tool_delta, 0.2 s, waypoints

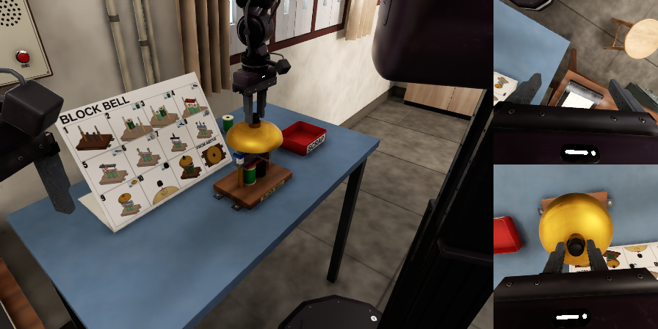R 20 344 741, 0 100 0, -68 0 -73, 36. L -220 225 204, 0 100 0, -29 0 -96, 110. Base. Camera 1382, 0 56 83, 100 0 0

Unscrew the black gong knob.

R500500499500500534500 L500500500 B500500500
